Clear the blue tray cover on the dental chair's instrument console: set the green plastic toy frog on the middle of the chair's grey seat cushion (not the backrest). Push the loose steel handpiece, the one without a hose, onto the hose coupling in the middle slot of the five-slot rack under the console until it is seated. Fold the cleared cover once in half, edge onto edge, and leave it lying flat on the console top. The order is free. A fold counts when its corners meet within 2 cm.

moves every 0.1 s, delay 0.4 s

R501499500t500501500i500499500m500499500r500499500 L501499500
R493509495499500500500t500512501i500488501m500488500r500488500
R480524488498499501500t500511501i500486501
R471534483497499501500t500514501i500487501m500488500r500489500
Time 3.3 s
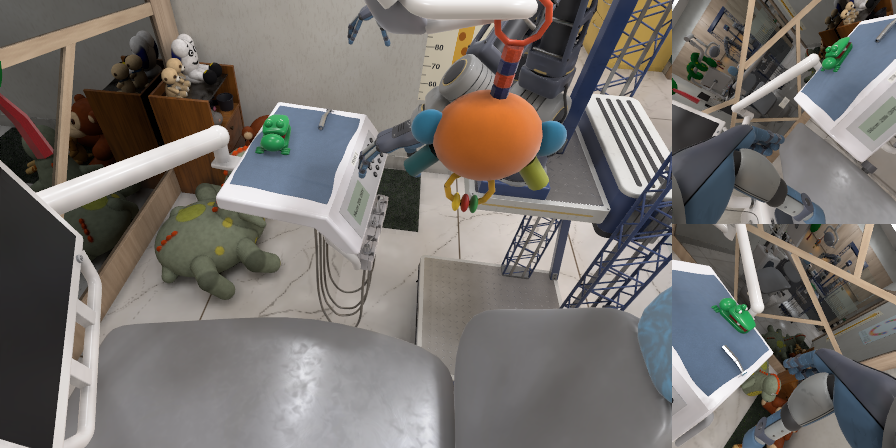C547 R522625543500600500401500517081t513490603i518589604m503590605r489590602e618538529 L525628411500600500599500483081t513510603i518411604m503411605r489410602e599539452

R470537483497499500500t500512500i500489500m500488500r500489500
R471537485496499501500t500512500i500490500m500488500r500488500
R473537488496499501500t500508500i500497500m500498500r500493500 L502499500
R475536491496499501500t502529493i500484497m500492498r500495500
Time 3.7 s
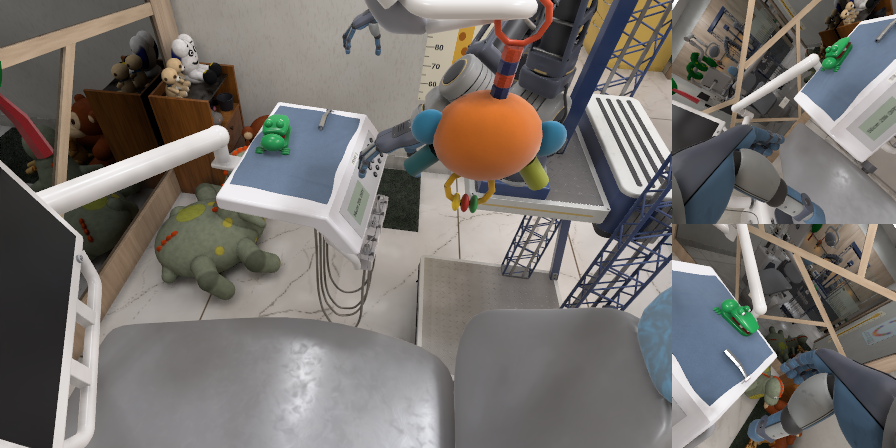C547 R516632539500600498401500516066t513500604i518577605m503579605r489579602e611538530 L525628411500600500599500483081t513510603i518411604m503411605r489410602e599539452

R476537493496500501500t500508499i500494499m500497499
R476537495496500502500t503529490i499480495m500487497
R476537495496500502500t499487502i500506501m500500501
R484527497
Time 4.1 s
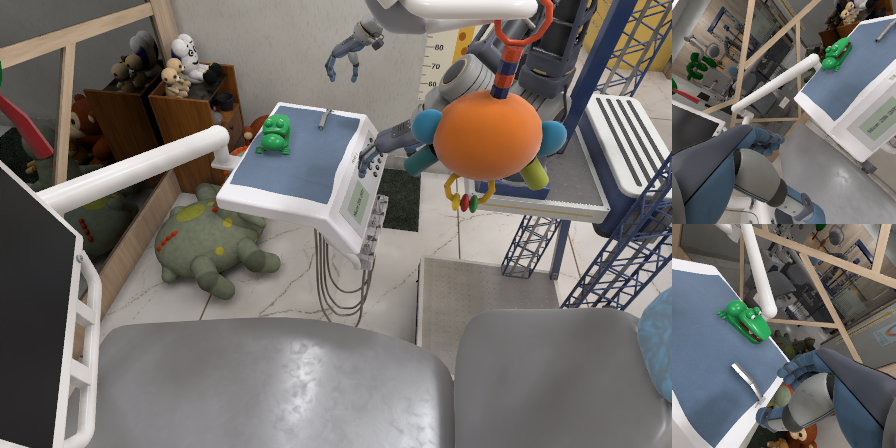C547 R503648533500600492401501515044t513512605i518568606m503570605r490568602e590544532 L525628411500600500599500483081t513510603i518411604m503411605r489410602e599539452

R494512498i501512502
hold
hold
hold
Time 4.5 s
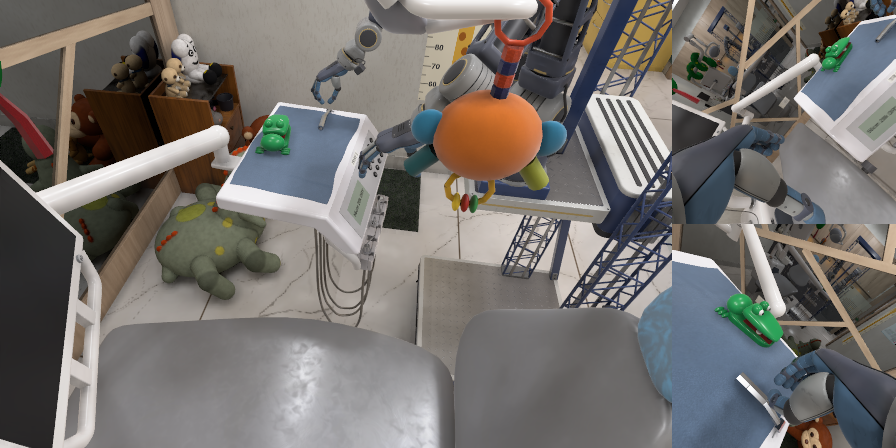C547 R492665531498599486401500515019t514528602i517557604m503562604r490566602e571554538 L525628411500600500599500483081t513510603i518411604m503411605r489410602e599539452

hold
hold
R502498501
hold
R502498500
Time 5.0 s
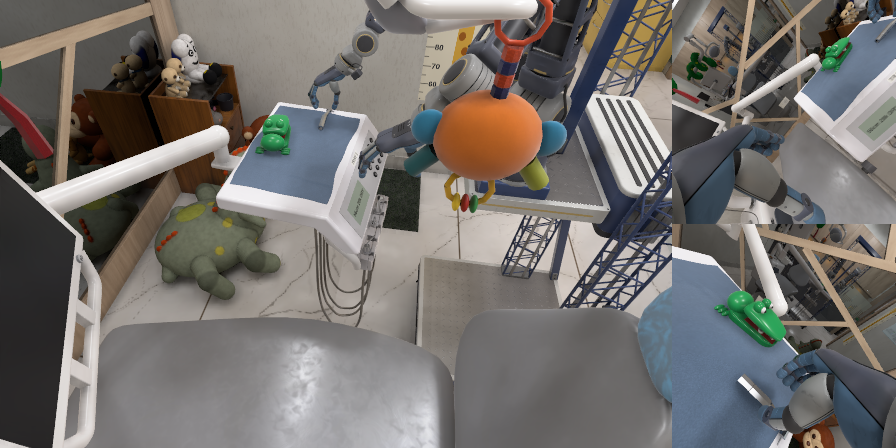C547 R492666530498599486401500515039t512514604i518565605m503565605r490566602e568556538 L525628411500600500599500483081t513510603i518411604m503411605r489410602e599539452

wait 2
R501501500t500501500i500499500m500499500r500498500
R499514501t500505500i500495500m500495500r500495500
R497527501r500495500
R497527501i500496500m500495500r500495500
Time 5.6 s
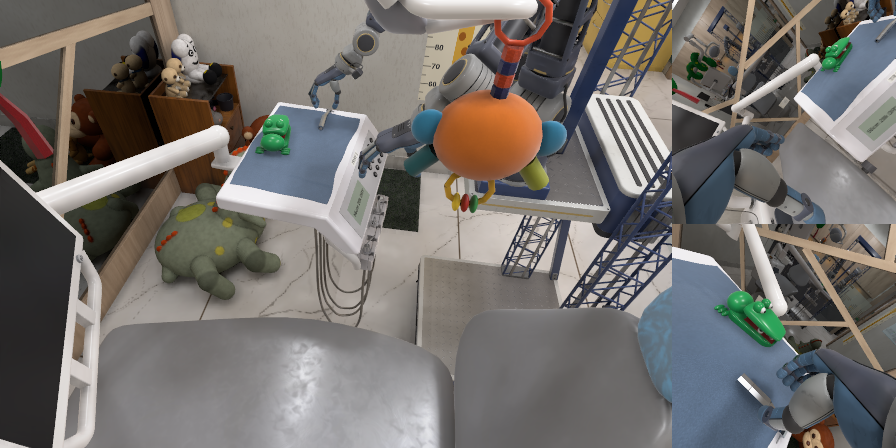C547 R492666530498599487401500515039t512513604i518565605m503565605r490566602e569556538 L525628411500600500599500483081t513510603i518411604m503411605r489410602e599539452

R500519501t500503500i500496500m500495500r500494500
R501509500t500503500i500496500m500495500r500494500
R501502500t500503500i500496500m500495500r500494500
R501499500t500503500i500496500m500495500r500494500
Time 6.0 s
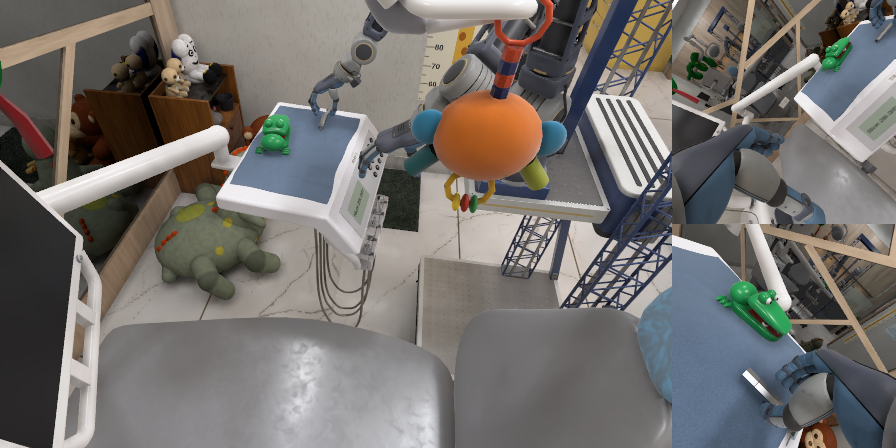C547 R491674531498599486401500515031t512517604i518561605m503561605r490562602e564559539 L525628411500600500599500483081t513510603i518411604m503411605r489410602e599539452

Rt500503500i500496500m500495500r500494500
Rt500503500i500496500m500495500r500494500
Rt500498500i500496500m500495500r500494500
Ri500496500m500495500r500494500
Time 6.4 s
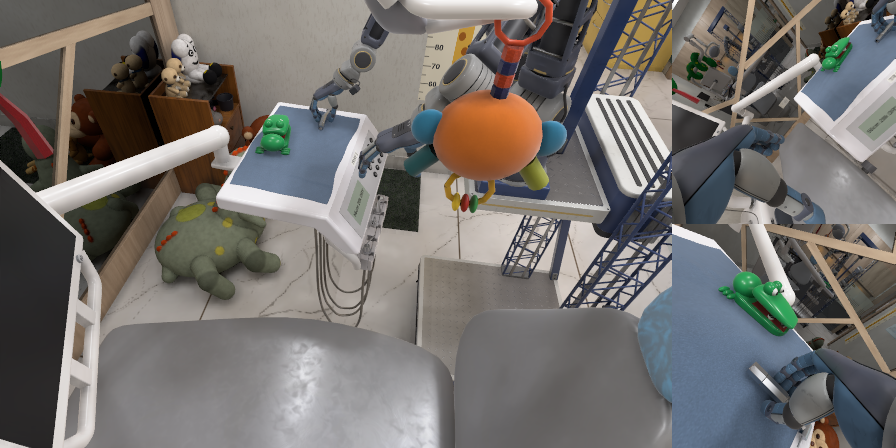C547 R491677531498599486401500515023t513520604i518557605m503556605r490555602e561562540 L525628411500600500599500483081t513510603i518411604m503411605r489410602e599539452

Ri500496500m500495500r500494500
Ri500495500m500495500r500495499
R501498500i500495500m500494500
R501493500i500495500
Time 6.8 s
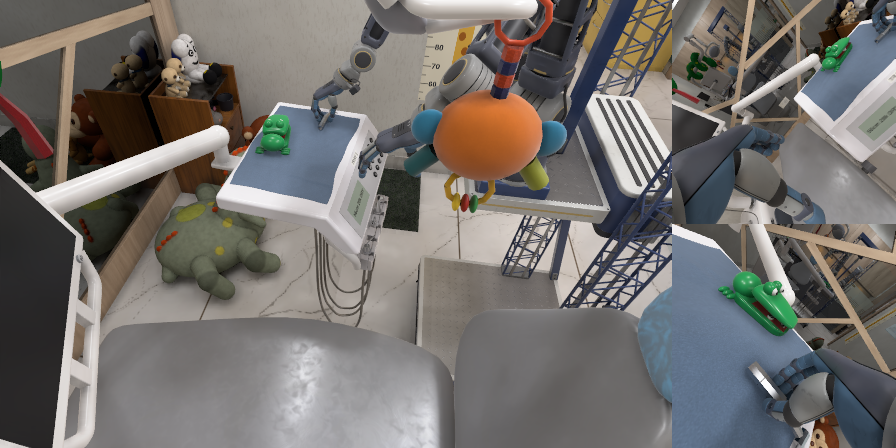C547 R491677531498599487401500515017t513522604i518553605m503551605r490549603e561562540 L525628411500600500599500483081t513510603i518411604m503411605r489410602e599539452

R501487500t500506499i500499499m500499499r500499500
R501478500t501512498i499498498m500499498
R501472500t501518496i499496497m500498497
R501480500i499494497m500496497
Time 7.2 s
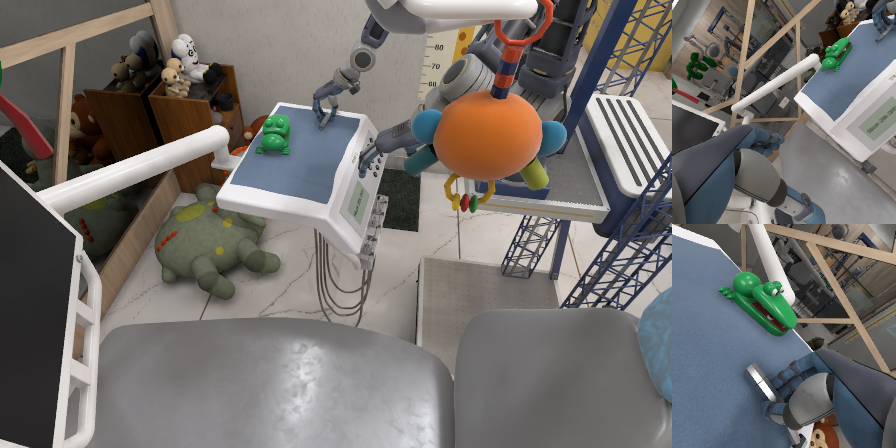C547 R491677531498599487401500515015t513519604i518548606m503545606r489543602e561562540 L525628411500600500599500483081t513510603i518411604m503411605r489410602e599539452

Ri500491497m501494497r500498500
Rm501493497
hold
Rr501497499
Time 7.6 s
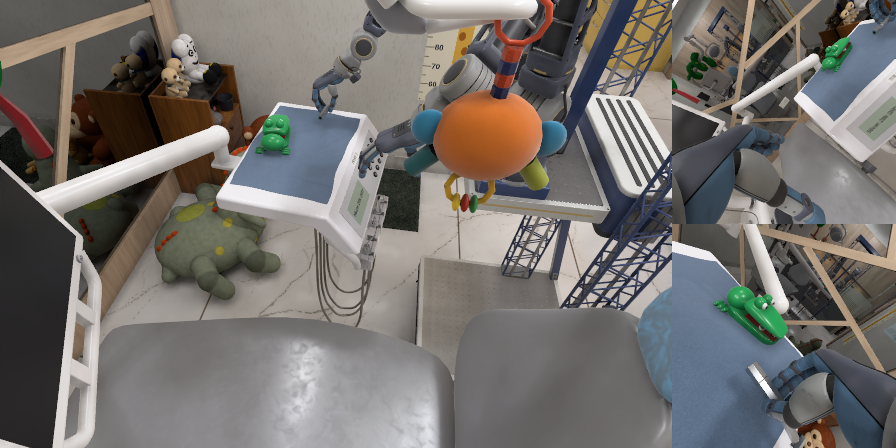C547 R491668531498599487401500515012t513522604i517548605m503546605r489542602e566558539 L525628411500600500599500483081t513510603i518411604m503411605r489410602e599539452

hold
R503499504
R509498521505497505500
R515497540510494510500
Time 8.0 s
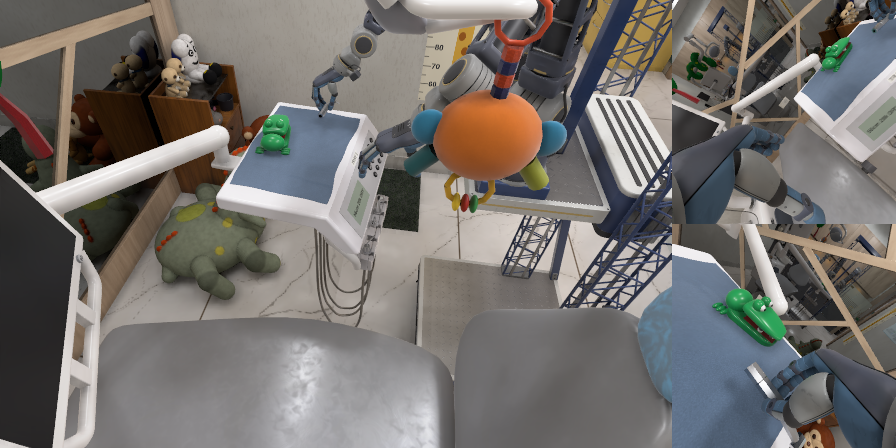C547 R491667531498599486401500515012t513522604i518547605m504545605r489541602e567557538 L525628411500600500599500483081t513510603i518411604m503411605r489410602e599539452

R519497549512493512500
R520497550512493512500
R520497549512493512500
R519497550512493513500
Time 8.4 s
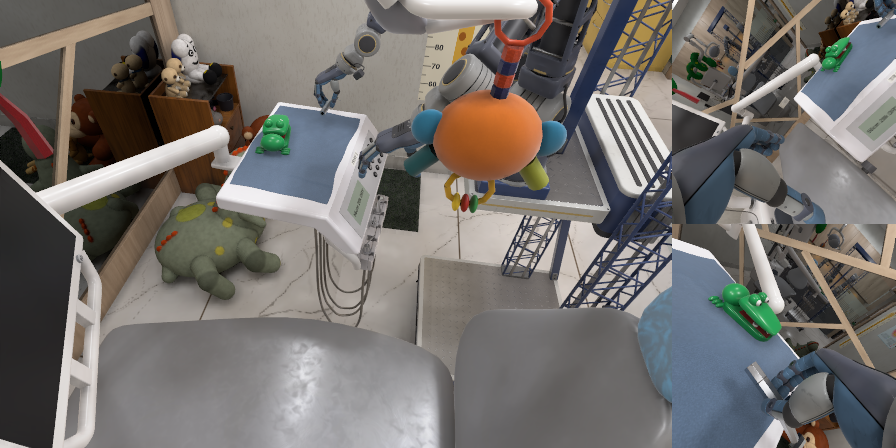C547 R493667537493599492401494512012t513521604i518547605m504545605r490540602e568556541 L525628411500600500599500483081t513510603i518411604m503411605r489410602e599539452

R519498548512492513500t500515496m500495498
R520500545512493512500
R522505536512493512500
R524509526512492512500
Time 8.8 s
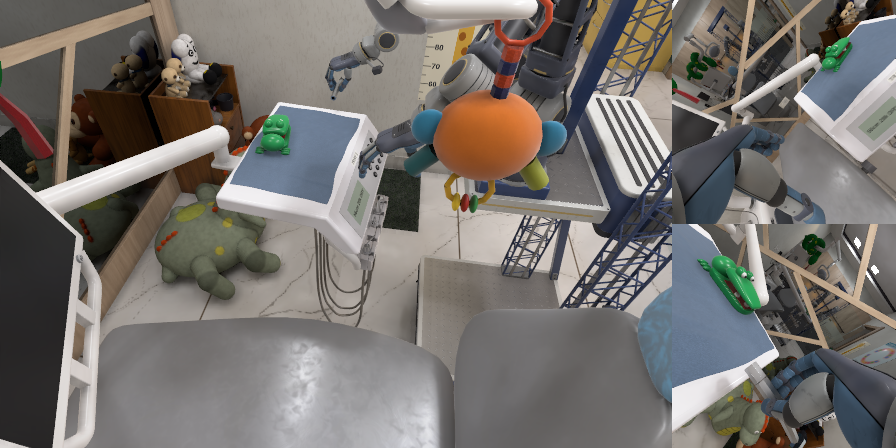C547 R499666557477597506403477500012t513521604i518547605m504545605r490540602e574555552 L525628411500600500599500483081t513510603i518411604m503411605r489410602e599539452

R526514515510490511500
R528519504508488510500
R531525492507487510500
R532529482507486510500
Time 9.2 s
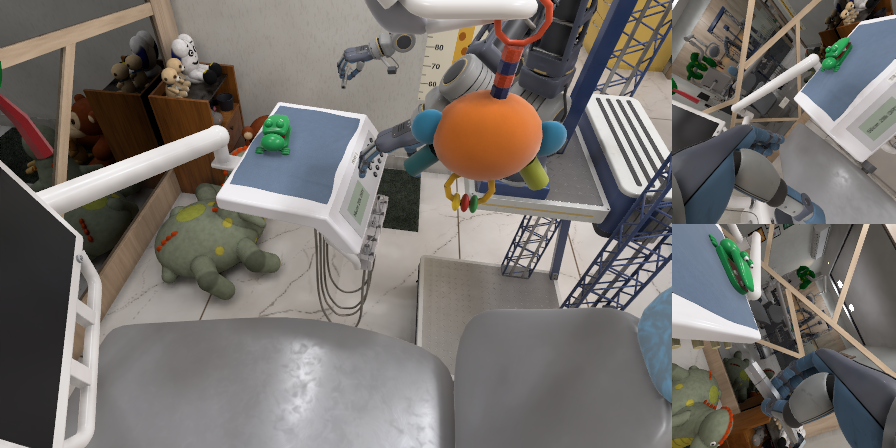C547 R508667578456587520411459481012t513521604i518547605m503545605r490540602e576559565 L525628411500600500599500483081t513510603i518411604m503411605r489410602e599539452

R533531476507486509500
R534533474508486509500
R534534473508486509500
R534534473507486509500
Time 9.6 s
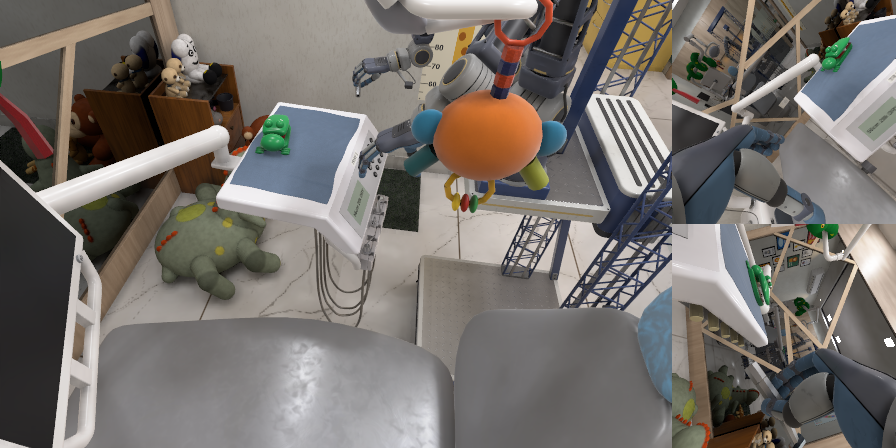C547 R520676578439576521423450460012t513521604i518547605m503545605r490540602e573570578 L525628411500600500599500483081t513510603i518411604m503411605r489410602e599539452

R533533473507485509500
R533533474508485509500
R534534474508486509500t499516496i499493498e503561515
R534534473507486509500e516558519
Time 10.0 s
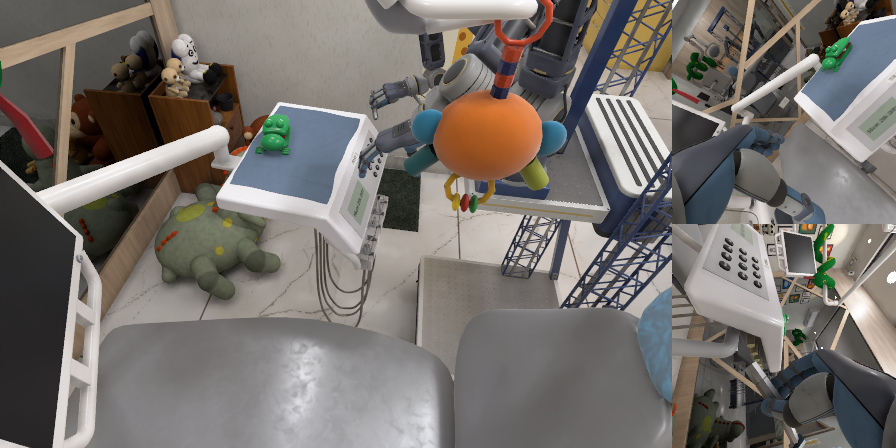C547 R532689568427566516439446442012t513521604i518547605m503545605r490540602e568592592 L525628411500600500599500483081t513510603i518411604m503411605r489410602e599539452

R533533473507486509500e516555513
R533533474508486509500
R533534473508485509500
R533534474507485509500
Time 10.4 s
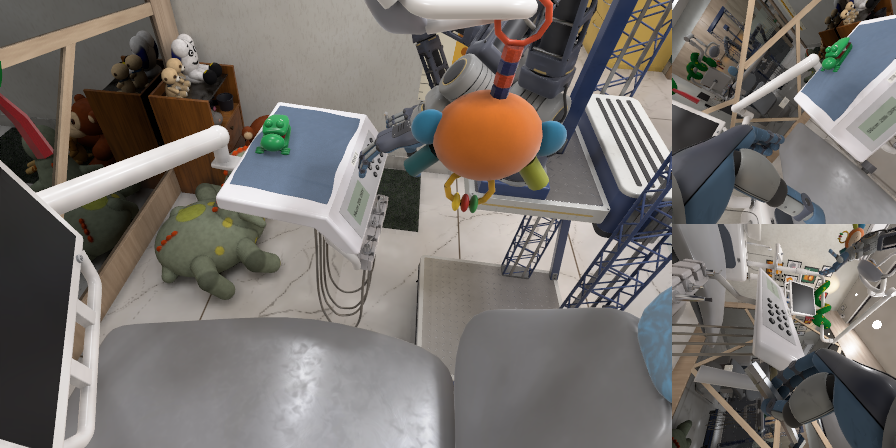C547 R548706554415553504464447423012t513522604i518547605m503545606r490540602e567619600 L525628411500600500599500483081t513510603i518411604m503411605r489410602e599539452

R531532474507486509500
R528530474508486509500
R521526473508486508500
R514522473508487508500
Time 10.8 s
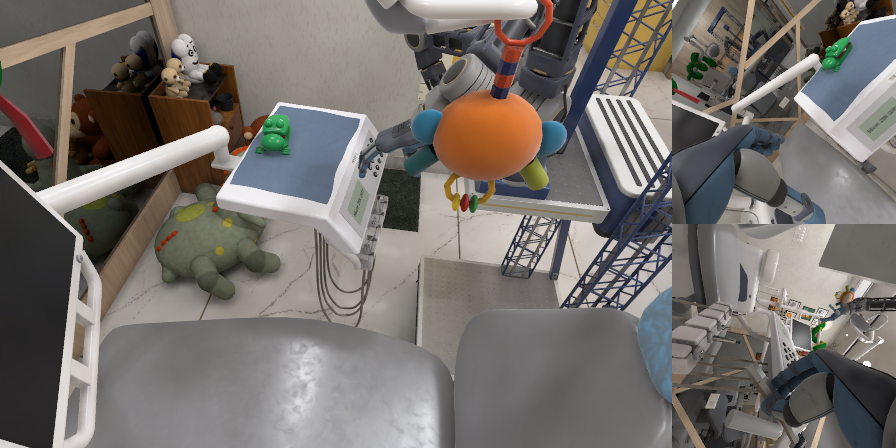C547 R562720542409540490489453413012t513522605i518548605m503545606r490540602e571643603 L525628411500600500599500483081t513510603i518411604m503411605r489410602e599539452

R505516473509493507500e492518485
R496509472510499506500
R488504471511501505500
R481500471511502505500
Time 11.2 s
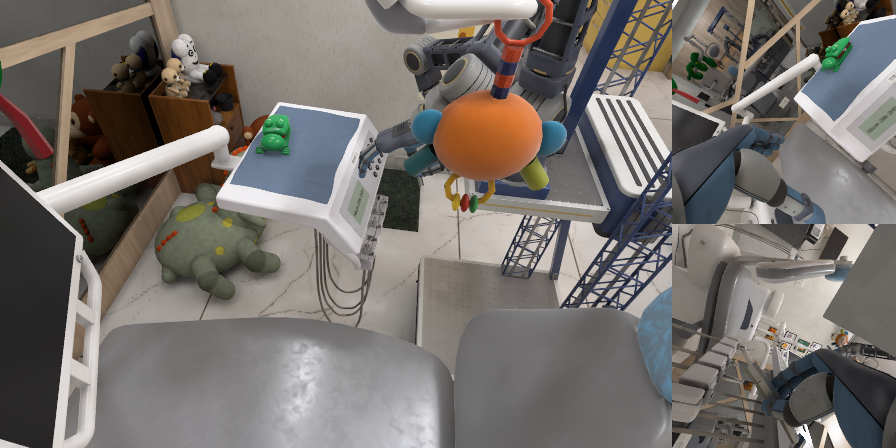C547 R573732530408530474514463408012t513522605i518548605m503545606r490540602e572660598 L525628411500600500599500483081t513510603i518411604m503411605r489410602e599539452

R477496471511502505500
R475495471511502505500e481500483
R474495472511502505500e478500479
R474495471511502506500
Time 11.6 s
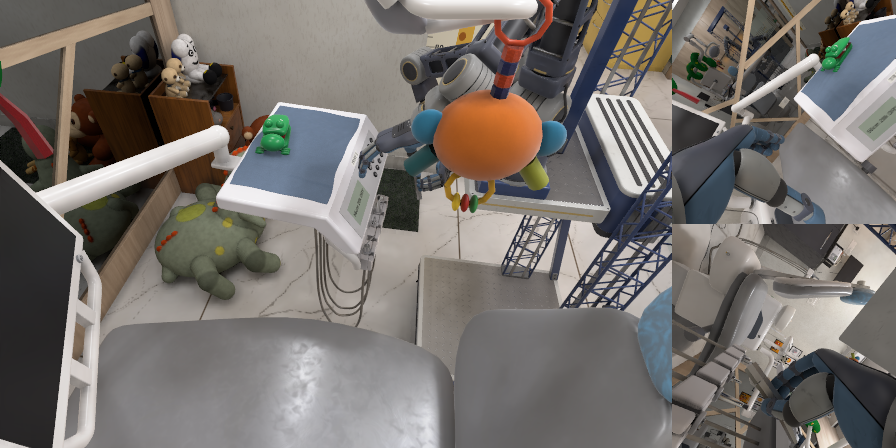C547 R570736518406525476519479404012t513522605i518548605m503545606r490540602e570666592 L525628411500600500599500483081t513510603i518411604m503411605r489410602e599539452

R475495471511502506500
R475495472511502505500
R474495472511502505500e482500477
R476495473510502505500e475497469
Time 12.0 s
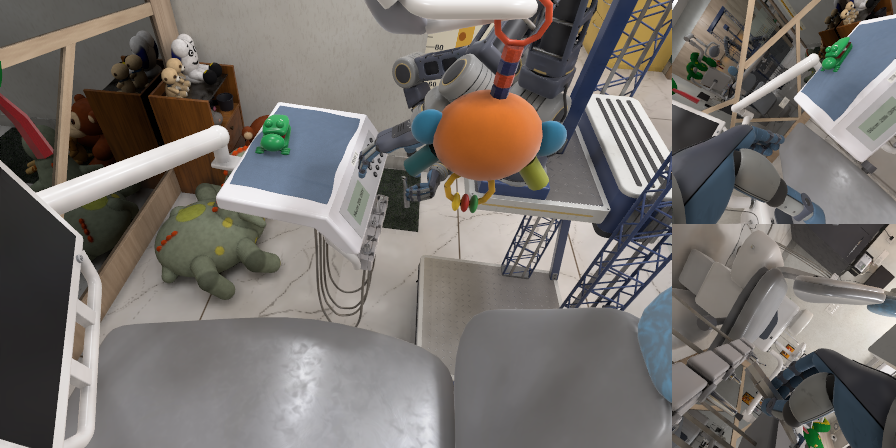C547 R558734506404521483517497401012t513522605i518548606m503545606r490540602e563667586 L525628411500600500599500483081t513510603i518411604m503411605r489410602e599539452

R486497483506501503500e482497476
Rt498515495e493498491
R500499500
hold
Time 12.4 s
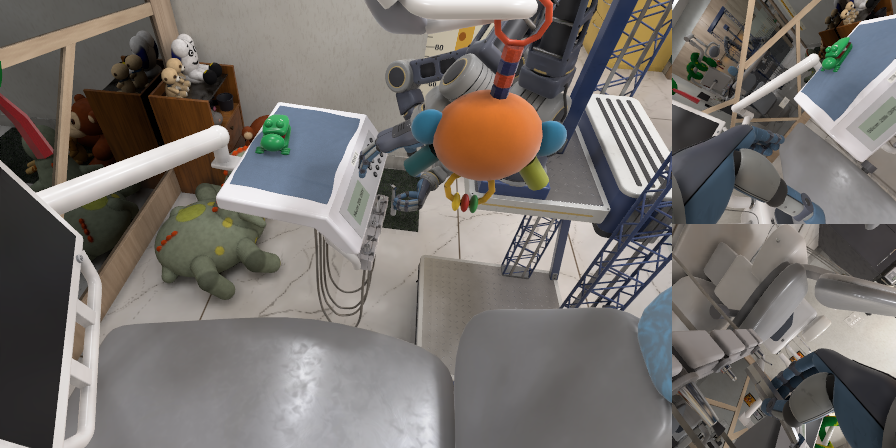C547 R546733493402515489513514402012t513522605i518548606m503545606r490540602e556667578 L525628411500600500599500483081t513510603i518411604m503411605r489410602e599539452

hold
hold
hold
hold
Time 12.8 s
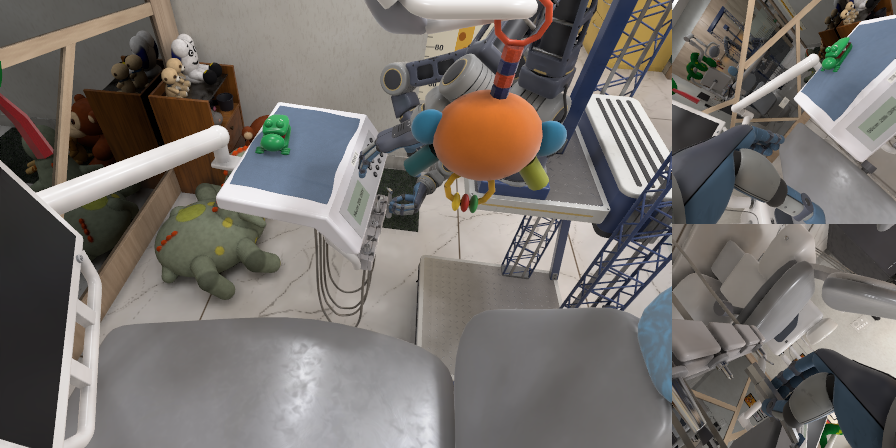C547 R544732490401514490512518402012t513522604i518547605m503545606r490540602e551667571 L525628411500600500599500483081t513510603i518411604m503411605r489410602e599539452

hold
hold
R500500501500500501500
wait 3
R490499500e491491493
R480499500501501499500e483483486
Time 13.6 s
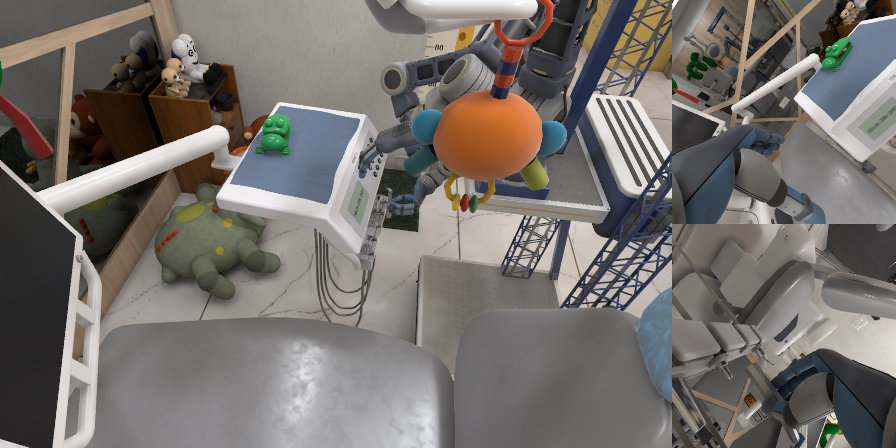C547 R544732491401513490512518402012t513522604i518547605m503545606r490540602e551667571 L525628411500600500599500483081t513510603i518411604m503411605r489410602e599539452

R476500500e485482489
R478500501
R486499501
hold
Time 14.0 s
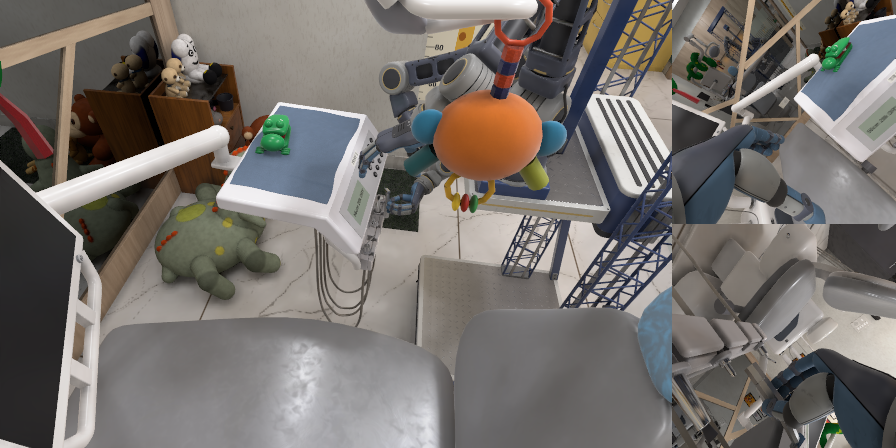C547 R541732491401513490512518402012t513522604i518547605m503545606r490540602e550665570 L525628411500600500599500483081t513510603i518411604m503411605r489410602e599539452

hold
hold
hold
hold
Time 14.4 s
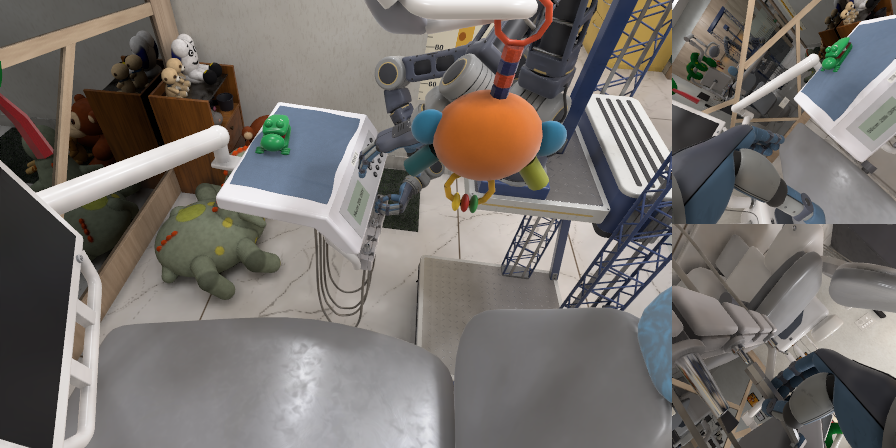C547 R533732491401514491512519402012t513522604i518547605m503545606r490540602e546660567 L525628411500600500599500483081t513510603i518411604m503411605r489410602e599539452

hold
R501501500
R501502500
R501502500
R501502500
R501503500
R501503500
R501503500
